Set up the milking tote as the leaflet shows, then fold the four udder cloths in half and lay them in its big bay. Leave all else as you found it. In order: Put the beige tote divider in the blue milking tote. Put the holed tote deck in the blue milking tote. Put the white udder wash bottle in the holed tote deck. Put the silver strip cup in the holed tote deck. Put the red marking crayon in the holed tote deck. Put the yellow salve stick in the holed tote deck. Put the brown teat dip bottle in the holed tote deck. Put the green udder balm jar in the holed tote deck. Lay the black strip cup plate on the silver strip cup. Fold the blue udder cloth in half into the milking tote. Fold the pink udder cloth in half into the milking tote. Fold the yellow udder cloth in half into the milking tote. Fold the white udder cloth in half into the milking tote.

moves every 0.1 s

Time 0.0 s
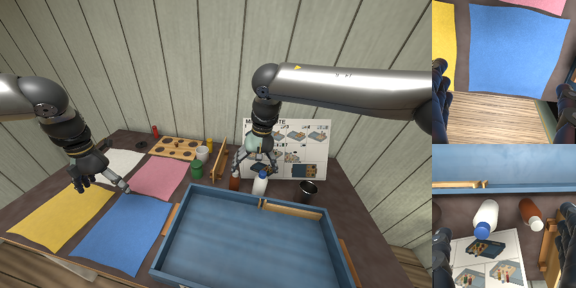C536 R535596350500600500401500517126t500425645i523574647m500574647r477574647e585516296 L411598329500600500599500483126t500576645i523426647m500426647r477426647e374508267 E510536

R501499499 L501499499
E496510
E485534
E473562
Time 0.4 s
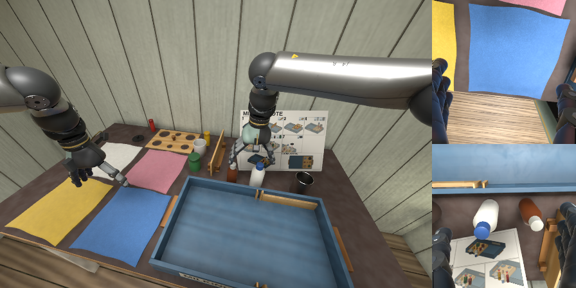C540 R531594352500600500401500513126t500425645i523574647m500574647r477574647e583515300 L408596327500600500599500486126t500576645i523426647m500426647r477426647e373507264 E508540

E465580
E467576
E477552
hold
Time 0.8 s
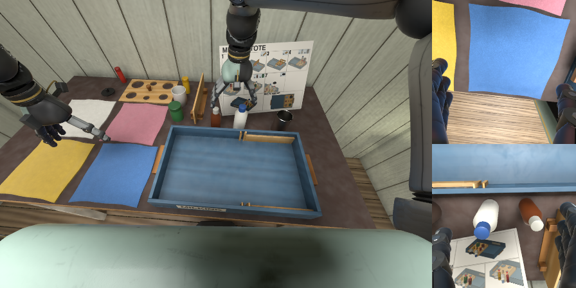C557 R516589359500600500400500501126t500425645i523574647m500574647r477574647e573509314 L397591319500600500600500499126t500576645i523426647m500426647r477426647e369501253 E500557

hold
hold
hold
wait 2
R509498498e505495497 L503497500500498500500
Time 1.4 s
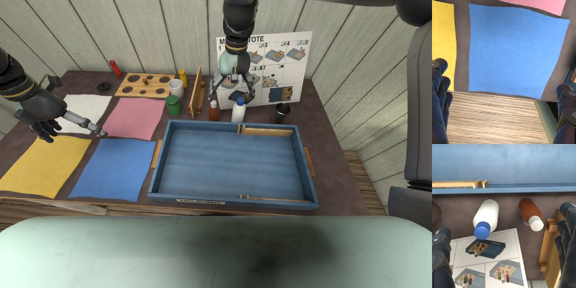C558 R515588360500600500400500500126t500425645i523574647m500574647r477574647e573509315 L396591319500600500600500500126t500576645i523426647m500426647r477426647e369501252 E500558

R519497499e512489492 L505496502500494500500e508490504
R533495499e519482486 L509493504500490500500e513484506
R543494499e523477481 L512490506500488500500e512486508
R545492499e523477479 L513489507500487501500
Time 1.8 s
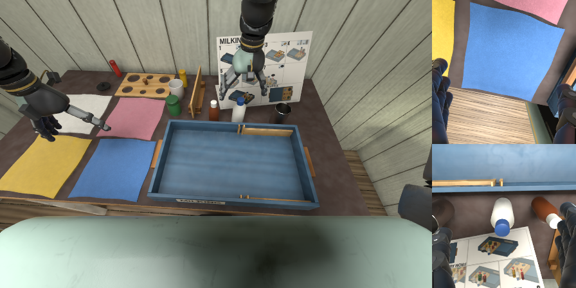C558 R527587360500600500400500500126t500425645i523574647m500574647r477574647e581501309 L399588321500600500599500513126t500576645i523426647m500426647r477426647e373496254 E500558

R546492499e524484481 L512491507500486500500
R545493499e526493485 L512491507501486500500
R547493499e527497486 L513491507501485500500
R548494499e526499486 L513491506500485500500
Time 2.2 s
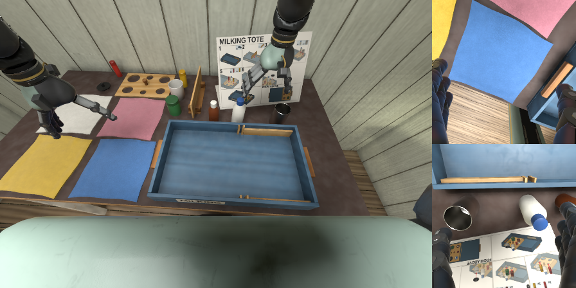C558 R547584359500600500400500500126t500425645i523574647m500574647r477574647e593497301 L404585324500600500594500534126t500576645i523426647m500426647r477426647e376493257 E500558

R550494500e524500486 L513491506500486500500
R549493500e521501486 L513492507500486500500
R548492500e519501487 L512492507500486500500
R547493500e517500488 L512491507500486500500
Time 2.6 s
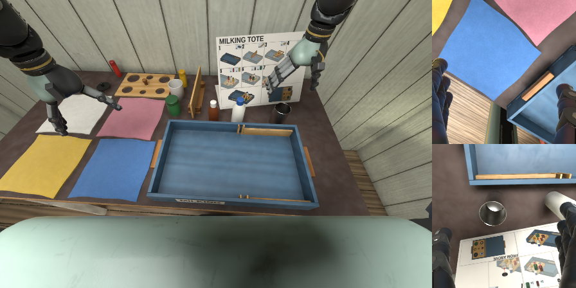C558 R568581360500600500400500500126t500425645i523574647m500574647r477574647e603497294 L409581328500600500585500553126t500576645i523426647m500426647r477426647e379490261 E500558

R545494500e514500489 L512491507500487500500
R536495500 L509494505500490500500
R524497499 L506496502501493500500
R511498499 L502497500
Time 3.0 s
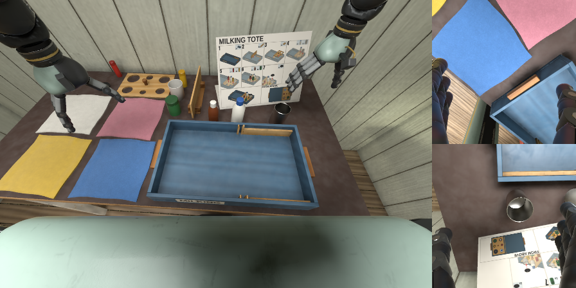C558 R583579360500600500400500500126t500425645i523574647m500574647r477574647e608497290 L413579330500600500575500566126t500576645i523426647m500426647r477426647e382489264 E500558

L500499499500499500500
hold
hold
hold
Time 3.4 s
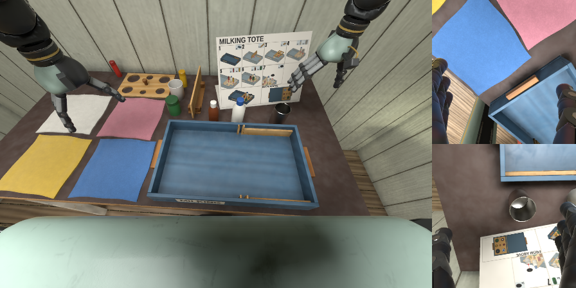C558 R584579360500600500400500500126t500425645i523574647m500574647r477574647e608497290 L414578330500600500575500567126t500576645i523426647m500426647r477426647e382489264 E500558

hold
R500499498 L500498498
hold
hold
hold
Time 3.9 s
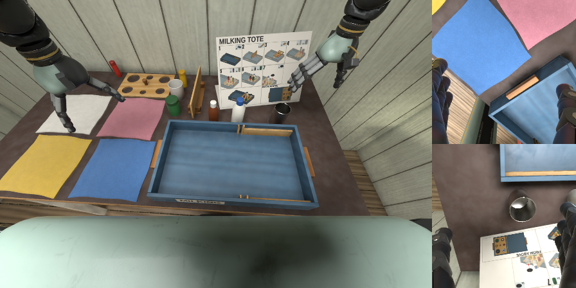C558 R584579360500600500400500500126t500425645i523574647m500574647r477574647e608497290 L413578330500600500575500567126t500576645i523426647m500426647r477426647e382489264 E500558

hold
L500499499500499499500
R501499498 L498498499501498499500
L496497499501496499500
L494497499502494498500
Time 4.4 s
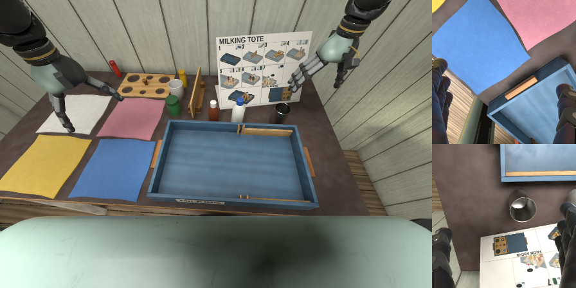C558 R584579360500600500400500500126t500425645i523574647m500574647r477574647e609497289 L413578330501600501572499569126t500576645i523426647m500426647r477426647e381489263 E500558

L491496500502492497500e494503492
L489496500503490497500e494503490
L488495500503488496500e492505488
L486495499503486495500e489508486
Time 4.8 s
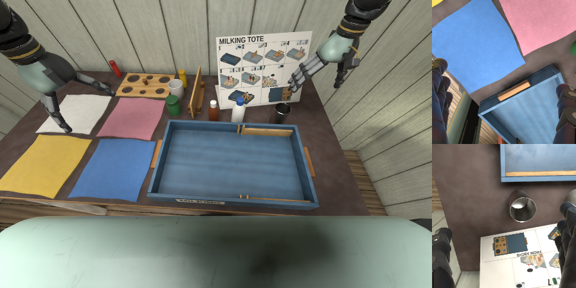C558 R584579360500600500400500500126t500425645i523574647m500574647r477574647e609497289 L408576331506600505561493579126t500576645i523426647m500426647r477426647e377491257 E500558

L484495499503484494500e488509485
L483496500503483493500e487511484
L483497500503482492500e486514483
L484498500503480490500e485517482
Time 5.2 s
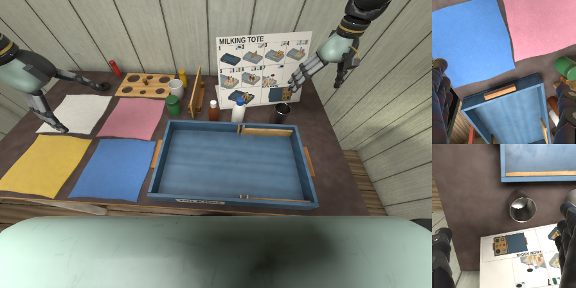C558 R584579360500600500400500500126t500425645i523574647m500574647r477574647e609497290 L401575331514598512538483591126t500576645i523426647m500426647r477426647e371497250 E500558

L484499500503479489500e485520482
R500499499 L485501500502479488500e485522483
L487503501502479487500e485525485
L489505503501478485500e485528486
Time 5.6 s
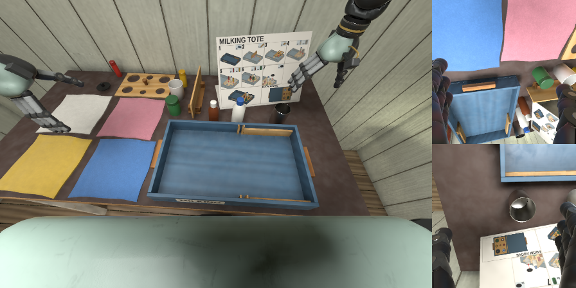C558 R584579360500600500400500500126t500425645i523574647m500574647r477574647e609497290 L395575333527594522504476597126t500576645i523426647m500426647r477426647e364507242 E500558

L492507504500479484500e486530489
L496508506499480483500e487533493
L500509508498480481500e488536496
L505511510496481481500e489537500
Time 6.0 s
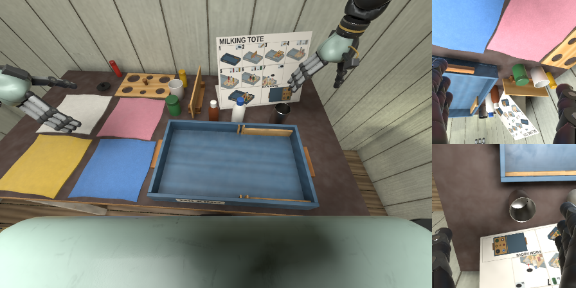C558 R584579360500600500400500500126t500425645i523574647m500574647r477574647e609497290 L393579336543585531468482593126t500576645i523426647m500426647r477426647e358522237 E500558

L511511512495483480500e491538506
L516511516494484480500e492538510
L521510518493486480500e495538516
L527509520492488480500e497538521
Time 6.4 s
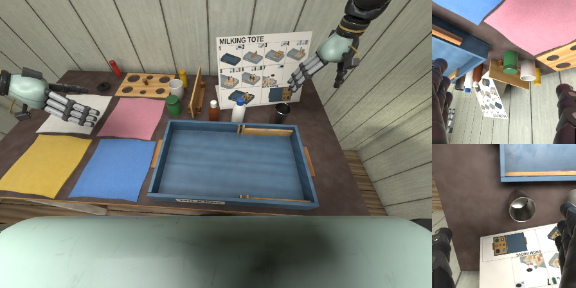C558 R584579360500600500400500500126t500425645i523574647m500574647r477574647e609497290 L400584343558573536444504583126t500576645i523426647m500426647r477426647e355538241 E500558

L533507521491490481500e500536524
L538507522489491483500e502533530
L542505522488494484500e506528535
L548503522487496486500e509522540
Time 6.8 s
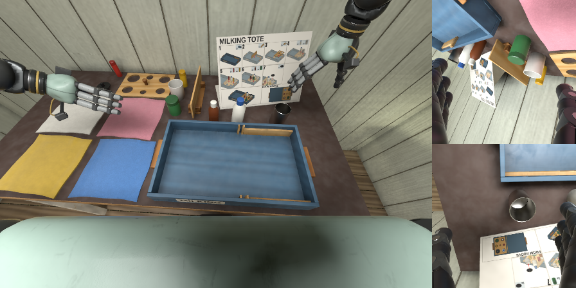C558 R584579360501600500400501500126t500425645i523574647m500574647r477574647e609497290 L416586353572561534439533572126t500576645i523426647m500426647r477426647e356551253 E500558

L551504520486497489500e512517541
L552503518486498492500e514512544
L553502514487500495500e516506544
L552501511487501499500e519498544
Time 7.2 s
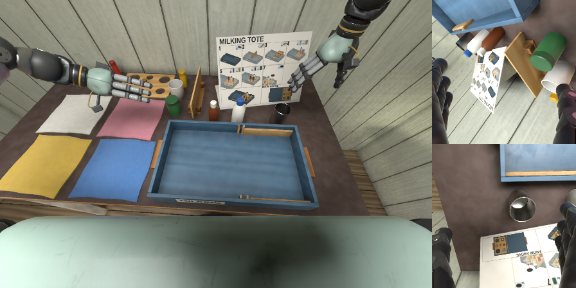C558 R584579360501600500400501500126t500425645i523574647m500574647r477574647e609497289 L438588361579557522443555561126t500576645i523426647m500426647r477426647e362556271 E500558

L550500509487501502500e522493544
L548500507488501504500e523487543
L546500506488500506500e526482540
L541499504490499509500e527477536
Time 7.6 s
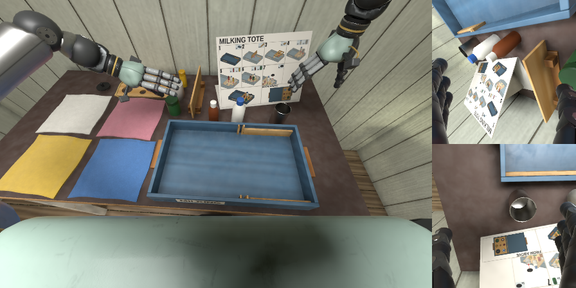C558 R584579360500600500400500500126t500425645i523574647m500574647r477574647e609497289 L459589365576565510440563550126t500576645i523426647m500426647r477426647e372551289 E500558

L535498503491498511500e529473533
L530499502492498512500e527470530
L524499502494497513500e530468526
L518499503496496515500e529467522
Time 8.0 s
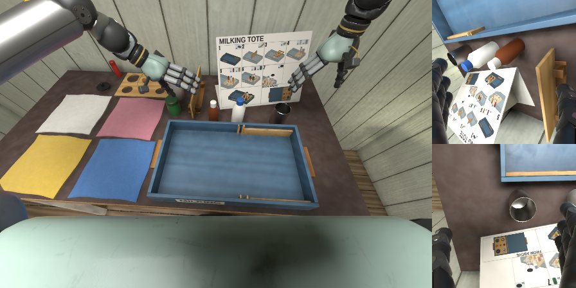C558 R584579360500600500400500500126t500425645i523574647m500574647r477574647e608497289 L472589366563578503428556540126t500576645i523426647m500426647r477426647e383538302 E500558

L512498503497495515500e529467518
L507497504498494515500e527467513
L502495505500493515500e527468510
L498494506501493515500e527468507
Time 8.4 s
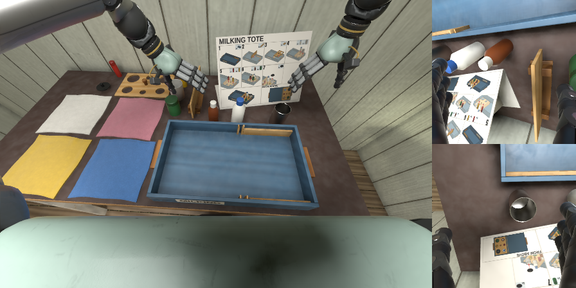C558 R584579360500600500400500500126t500425645i523574647m500574647r477574647e608497289 L475589368543590505414540531126t500576645i523426647m500426647r477426647e394524307 E500558

L494493507502493514500e525469504
L492491508502492513500e524471502
L490490507503492512500e523474501
L489490507504493511500e521477499
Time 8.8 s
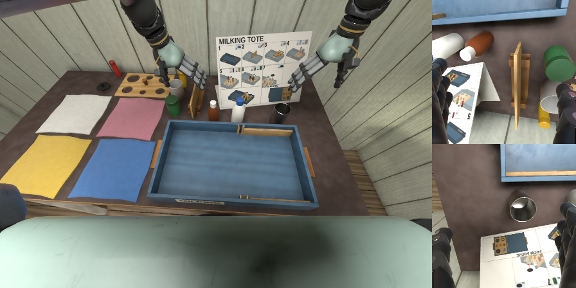C558 R584579360500600500400500500126t500425645i523574647m500574647r477574647e608497289 L471586372524596512405521522126t500576645i523426647m500426647r477426647e404511308 E500558

L489489507504493510500e519479498
L489488506504493509500e518481498
L490489505503494508500e516484498
L491490504503495507500e514488499
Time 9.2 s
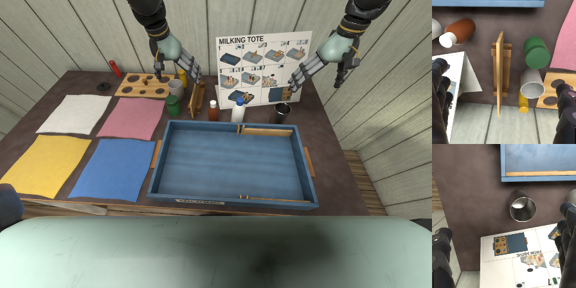C558 R584579360500600500400500500126t500425645i523574647m500574647r477574647e608497289 L467581376509598519401506513126t500576645i523426647m500426647r477426647e411502306 E500558

L492491503503496505500e511491499
L494493502502497504500e509493499
L496496501501498502500e507496500
L498497500501499501500
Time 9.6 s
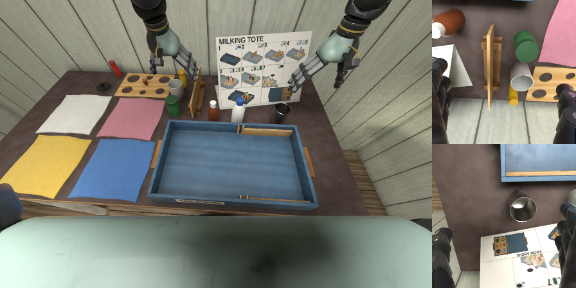C558 R584579360500600500400500500126t500425645i523574647m500574647r477574647e608497289 L464579377502598522400500508126t500576645i523426647m500426647r477426647e414499305 E500558

L499499499
hold
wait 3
L498499499
hold
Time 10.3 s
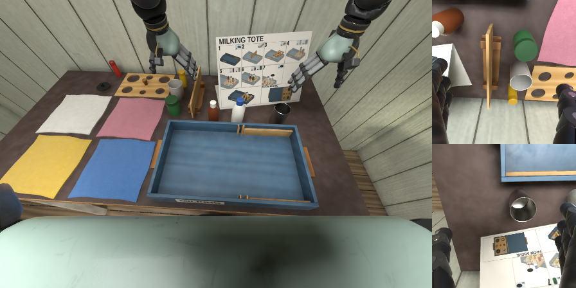C558 R584579360500600500400500500126t500425645i523574647m500574647r477574647e608497289 L464578378502597522400500508126t500576645i523426647m500426647r477426647e414499305 E500558

hold
hold
L501502500t500499500i500501500m500501500r500501500
L502504503t500493502i500504501m500504501r500504501
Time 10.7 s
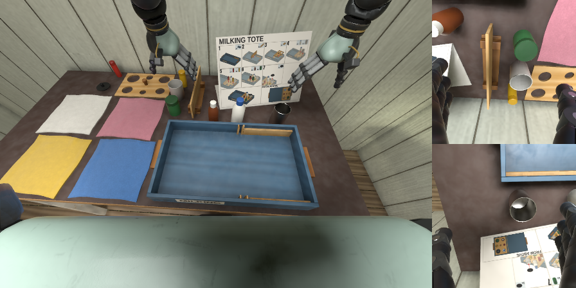C558 R584579360500600500400500500126t500425645i523574647m500574647r477574647e608497289 L464579378502597522400500508126t500575645i523427647m500427647r477427647e414499305 E500558

L503507508t500499500i500501500m500501500r500501500
L505509511t500497500i500504500m500504500r500504500
L506510512t500497499i500504499m500504499r500504499
L506510512t500495500i500505500m500505500r500505500
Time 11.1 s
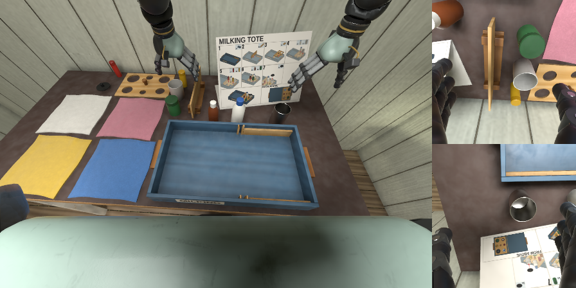C558 R584579360500600500400500500126t500425645i523574647m500574647r477574647e608497289 L466583383502598522400500508120t500570645i523432647m500432647r477432647e418502308 E500558

L505510512501500500500t500493500i500506500m500506500r500506500
L505511512t500491500i500506500m500506500r500506500
L505510513t500491500i500508500m500508500r500508500
L506511513501501500500t500492499i500509500m500509500r500509500
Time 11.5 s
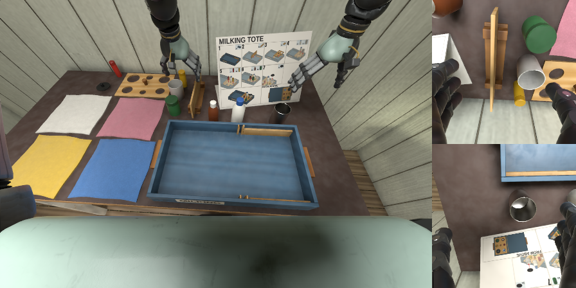C558 R584579360500600500400500500126t500425645i523574647m500574647r477574647e608497289 L469588389502597523400500508103t500561646i523440647m500440647r477440647e423505312 E500558

L506510513t500494499i500510500m500510500r500510500
L505510512t500494499i500511500m500511500r500511500
L505510512t500494500i500511500m500511500r500511500
L505510512t500493500i500504500m500504500r500504500
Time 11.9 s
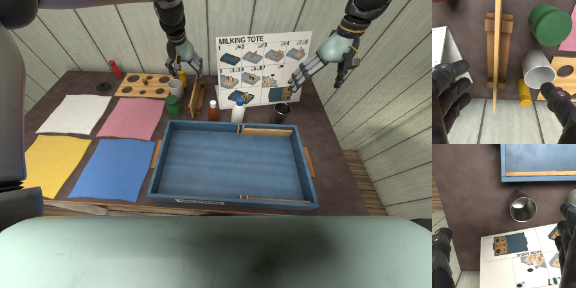C558 R584579360500600500400500500126t500425645i523574647m500574647r477574647e608497289 L472593395502597523400500509084t500554645i523452647m500452647r477452647e429510315 E500558

L505510512t500493500i500505500m500505500r500505500
L505510512t500492500i500506500m500506500r500506500
L505511511501500500500t500491500i500509500m500509500r500509500
L505512510t500491500i500511500m500511500r500511500
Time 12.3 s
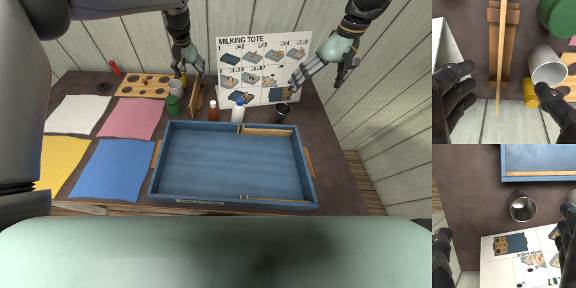C558 R584579360500600500400500500126t500425645i523574647m500574647r477574647e608497289 L474598401501597523400499509069t500546645i523459647m500459647r477459647e435514318 E500558

L504512509t500491500i500511500m500511500r500511500
L503512509t500492500i500505500m500505500r500505500
L502514509501500499500t500491500i500505500m500505500r500505500
L502517508t500498500i500502500m500502500r500502500
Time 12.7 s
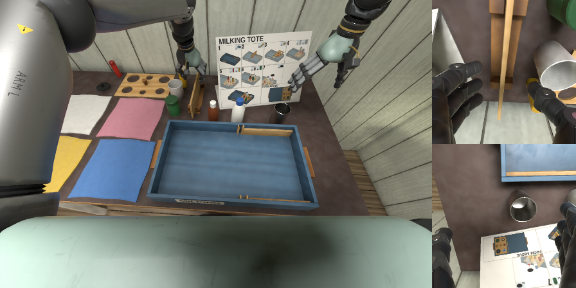C558 R584579359500600500400500500126t500425645i523574647m500574647r477574647e608497289 L476604406502597524400500509052t500537645i523467647m500467647r477467647e440520320 E500558

L501520507t500488498i500509499m500509499r500509499
L501521505t500498500i500502500m500502500r500502500
L501522504t500497500i500502500m500502500r500502500
L500522503t500499500i500498500m500498500r500498500
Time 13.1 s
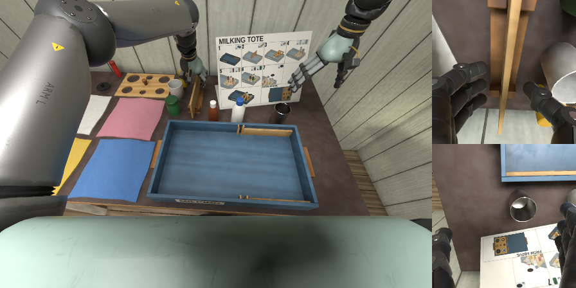C558 R584579359500600500400500500126t500425645i523574647m500574647r477574647e608497289 L477614408502597524400500509044t500533645i523471647m500471647r477471647e444527322 E500558

L499517501t500499500
L499511501
hold
L499501498
